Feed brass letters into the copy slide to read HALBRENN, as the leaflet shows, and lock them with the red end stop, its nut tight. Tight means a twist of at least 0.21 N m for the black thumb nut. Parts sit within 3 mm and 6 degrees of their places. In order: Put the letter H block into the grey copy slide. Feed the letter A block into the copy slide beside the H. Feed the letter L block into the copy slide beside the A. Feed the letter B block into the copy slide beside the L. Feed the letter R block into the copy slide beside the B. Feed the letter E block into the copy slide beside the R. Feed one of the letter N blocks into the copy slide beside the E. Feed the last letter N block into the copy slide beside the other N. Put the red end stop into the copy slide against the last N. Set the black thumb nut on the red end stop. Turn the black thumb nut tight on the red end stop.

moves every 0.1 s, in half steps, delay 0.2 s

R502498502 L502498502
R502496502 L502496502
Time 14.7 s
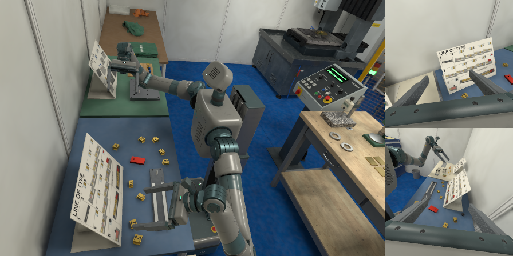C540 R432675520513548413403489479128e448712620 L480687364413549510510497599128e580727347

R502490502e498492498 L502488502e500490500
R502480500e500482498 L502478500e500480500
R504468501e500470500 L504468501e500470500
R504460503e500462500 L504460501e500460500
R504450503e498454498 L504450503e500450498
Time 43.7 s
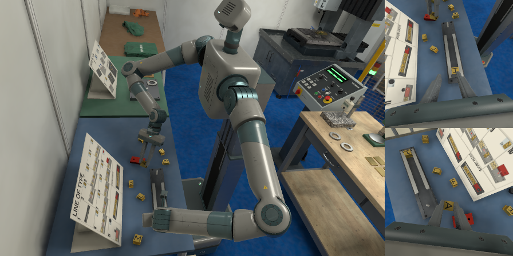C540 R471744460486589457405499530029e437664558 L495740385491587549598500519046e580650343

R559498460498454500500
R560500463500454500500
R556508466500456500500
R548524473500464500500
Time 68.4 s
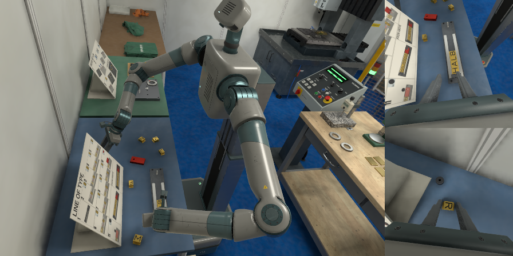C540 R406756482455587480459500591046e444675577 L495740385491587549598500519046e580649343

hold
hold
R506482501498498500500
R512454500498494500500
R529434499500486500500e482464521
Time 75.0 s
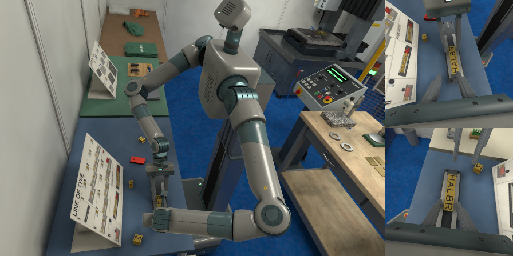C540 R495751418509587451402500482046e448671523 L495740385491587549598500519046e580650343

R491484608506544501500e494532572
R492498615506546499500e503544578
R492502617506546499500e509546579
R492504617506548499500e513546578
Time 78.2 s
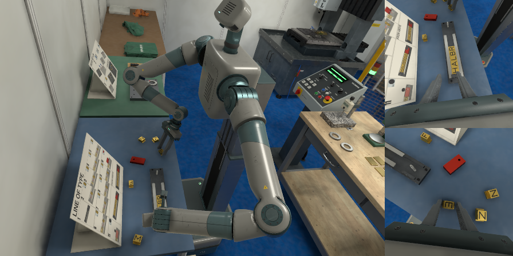C540 R489757499470593478443501582046e441671556 L495740385491587549598500519046e579650343

R502498502500500500472
hold
hold
R502500502
R502484498500498500500
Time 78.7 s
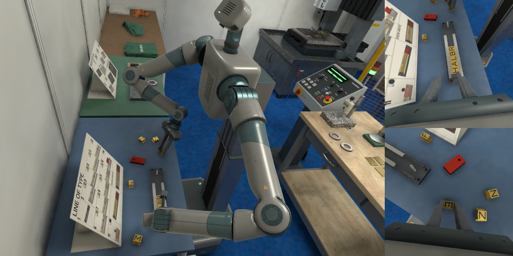C540 R489757499470593478443501582029e441671556 L495740385491587549598500519046e580650343

R502454492500496500500
R501434465500490500500e479456461
R499434431500482500500e479444431
R497454400500472500500e481436411
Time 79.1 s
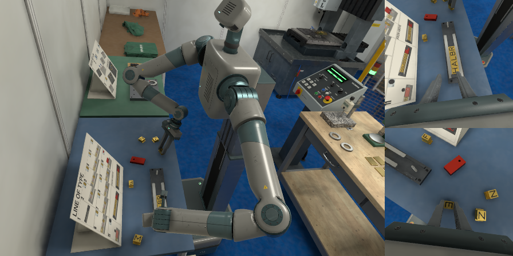C540 R489753498470593478442501581030e439668554 L495740385491587549598500519046e580650343

R497474387500464500500e489440410
R498486394500458500500e490442425
R502492409498456500500e491444441
R502494427498454500500
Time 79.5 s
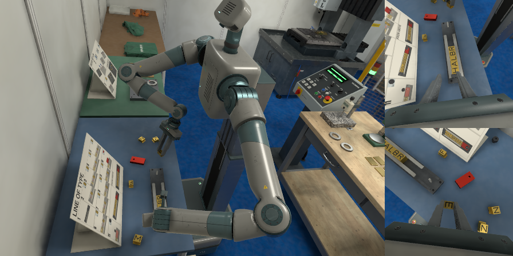C540 R488745481474593474429500570030e436658539 L495740385491587549598500519046e579650343

R502496437498454500500
R502496445498454500500
R502496447500454500500e494470487
R503496452500454500500e496474489
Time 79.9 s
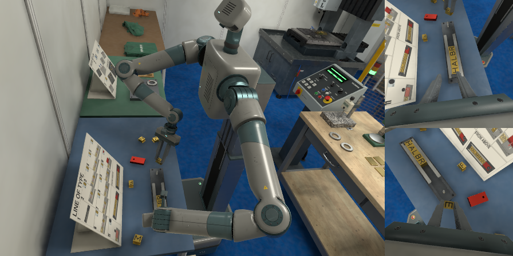C540 R488745467482593468413500548030e435649532 L495740385491587549598500519046e579650343

R503496456500454500500e495476493
R502496458498454500500e495478495
R504496458498454500500e498480491
R504498460498456500500e499476484
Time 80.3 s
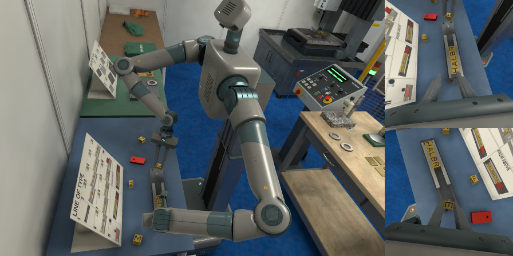C540 R489745458492593464402500522030e435645530 L495740385491587549598500519046e580650343

R504502460500456500500e502480480
R505512464500458500500e504488478
R504524468500464500500e507494475
R502526480498474500500e509498477
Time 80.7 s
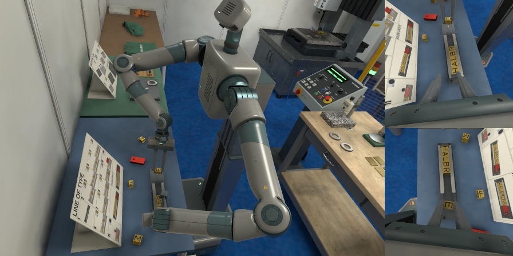C540 R489745451502593463400500495030e435642527 L495740385491587549598500519046e580650343

R502516490
hold
hold
hold
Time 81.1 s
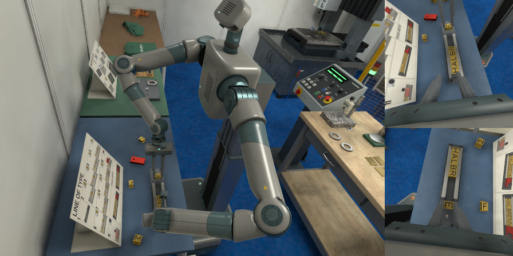C540 R489749447508593464402501481030e436642525 L495740385491587549598500519046e580649343

hold
R502510502
R501520504e504530509
R501526504e505542515
R499522504500502500500e505540517
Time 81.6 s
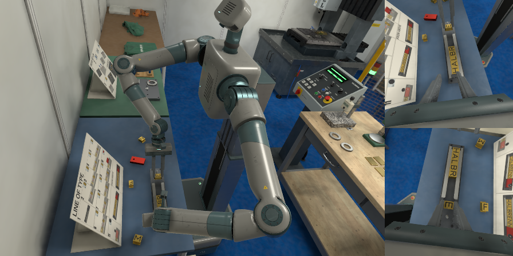C540 R489750447508593464402501481030e436643525 L495740385491587549598500519046e580650343

R500516500e506530509
R502510498
R503504494
R504502491
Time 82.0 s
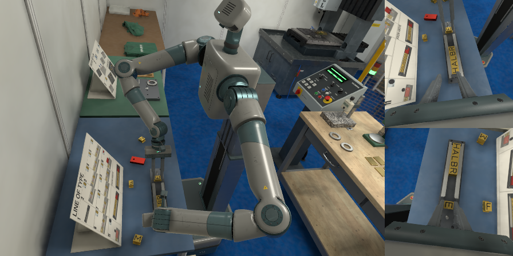C540 R489754447508593464402501481030e437649528 L494740385491587549598500519046e580649343

R506502481
R508502471
R511502453
R514502440e524498439
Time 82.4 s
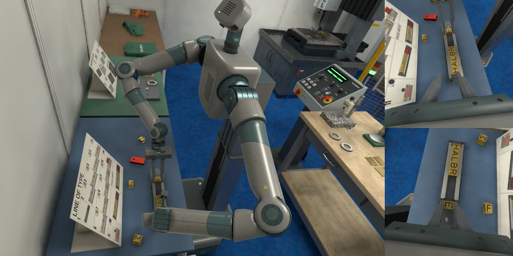C540 R490754445508593464402501481029e438650525 L495740385491587549598500519046e580650343

R516502426e531506435
R517502422e533522445
R515502432e532534459
R512502449e524524470
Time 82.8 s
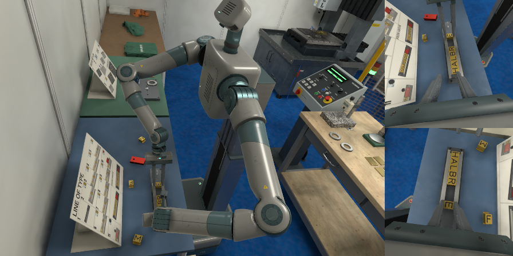C540 R492754434508593464402501481030e442651516 L495740385491587549598500519046e579650343

R508502469e518520481
R506502481e514520491
R504502491e510524502
R503500496e507524505
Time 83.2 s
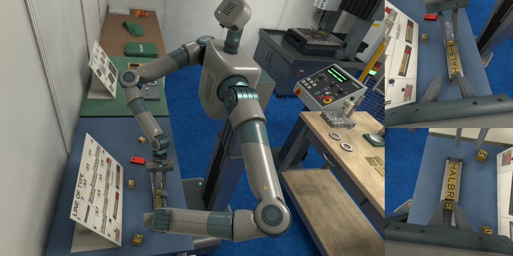C540 R494754425508593464402501481029e445654512 L495740385491587549598500519046e579650343

Re505518505
R502500498500500500516
hold
hold
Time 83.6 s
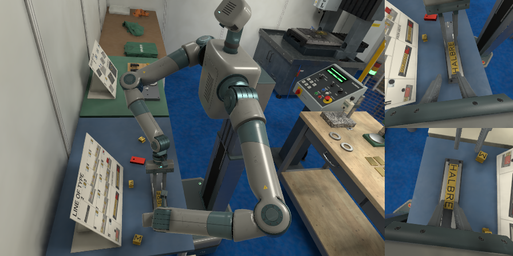C540 R494754424507593464402501482029e446657514 L495740385491587549598500519046e579650343

hold
hold
hold
hold
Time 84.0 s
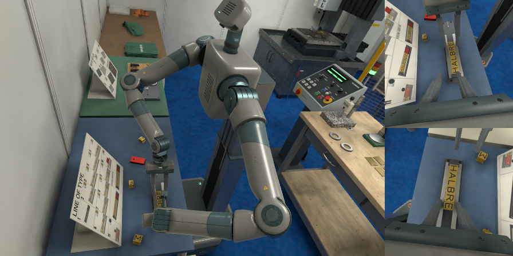C540 R494754424507593464402501481045e446657513 L495740385491587549598500519046e580650343

R498470510
R493444523498504500500
R481440555498512500500
R469458588498520500500e458486581
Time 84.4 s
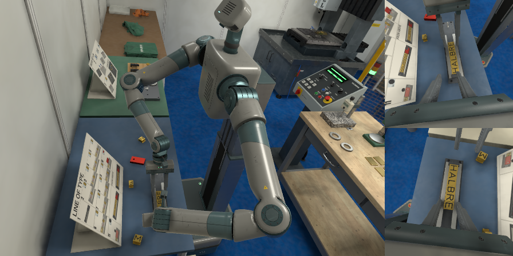C540 R494752425507593464402501482045e444655515 L495740385491587549598500519046e579650343

R460480612498526500500e459502604
R456492622498528500500e465512617
R456500624498528500500e472518625
R456504624498528502500e479518628
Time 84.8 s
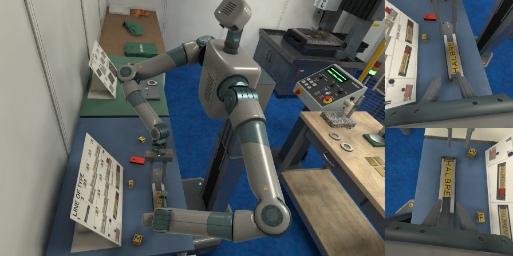C540 R488745439503592462400500493045e437654532 L495740385491587549598500519046e579650343

R454504623498528502500e485514630
R454502623498528502500e492512633
R456504624498528500500e500512636
R456504624498528500500e508508638
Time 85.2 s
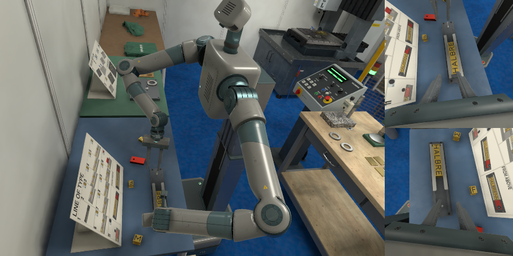C540 R480746461496592460401500511045e434657555 L495740385490587549598500519046e580650343

R454504623498528502500e514502639
R454502623498528502500e520496638
R454502623498530502500e528494638
R454502623498530502500e534488637
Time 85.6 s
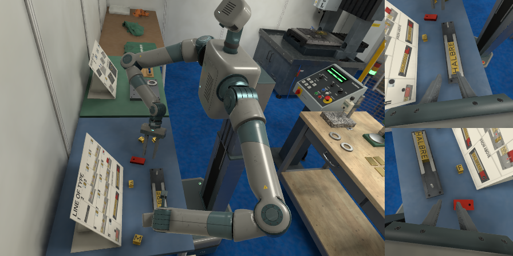C540 R471746482489591460404500527045e436658580 L495740385490587549598500519046e580649343

R456502624498528502500e551496644
R456504624498528502500e565498647
R456504620498526502500
R461502608498524502500
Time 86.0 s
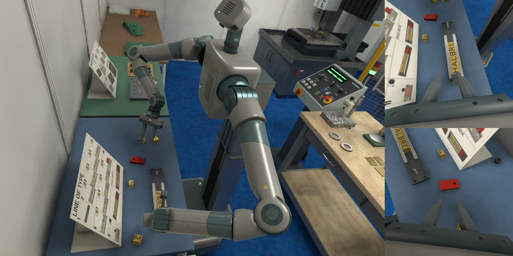C540 R463747503482590461410501544045e444658605 L495740385490587549598500519046e580650343

R474500572500516502500
R489500537
hold
hold
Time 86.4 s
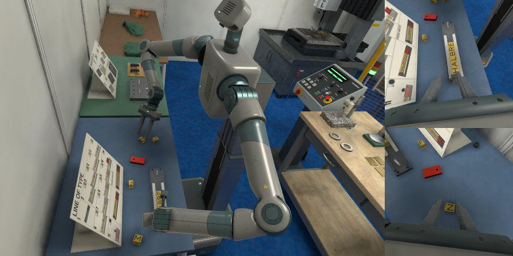C540 R457747520476590463416500555045e453655621 L495740386490587549598500519046e580650343

hold
hold
hold
hold
